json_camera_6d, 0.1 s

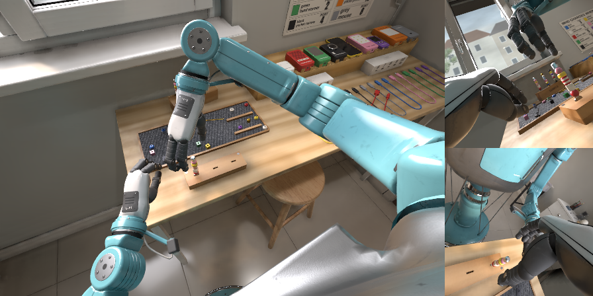R -70 7 484, 1 60 80, -44 72 -54, 79, tips 15 -1 125, 24 90 126, 6 95 125. L -164 59 535, 11 -29 95, 17 95 27, 2, tips 15 -38 124, 21 -55 125, 4 -56 125. Base. Camera 523, 0 -60 -80
{"right": {"position": [-0.070, 0.007, 0.484], "rotation": [0.899, 0.344, -0.271, -0.438, 0.720, -0.539], "gripper": 0.079, "thumb": [0.015, -0.001, 0.125], "index": [0.024, 0.090, 0.126], "middle": [0.006, 0.095, 0.125]}, "left": {"position": [-0.164, 0.059, 0.535], "rotation": [0.979, -0.129, -0.155, 0.168, 0.948, 0.270], "gripper": 0.002, "thumb": [0.015, -0.038, 0.124], "index": [0.021, -0.055, 0.125], "middle": [0.004, -0.056, 0.125]}, "base": [0.000, 0.000, 0.000]}

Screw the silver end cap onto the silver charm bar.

{"right": {"position": [-0.070, 0.010, 0.489], "rotation": [0.899, 0.344, -0.271, -0.438, 0.720, -0.539], "gripper": 0.060, "thumb": [0.015, 0.009, 0.125], "index": [0.024, 0.078, 0.126], "middle": [0.006, 0.083, 0.125]}, "left": {"position": [-0.164, 0.059, 0.535], "rotation": [0.979, -0.129, -0.155, 0.168, 0.948, 0.270], "gripper": 0.002, "thumb": [0.015, -0.038, 0.124], "index": [0.021, -0.056, 0.125], "middle": [0.004, -0.056, 0.125]}, "base": [0.000, 0.000, 0.000]}
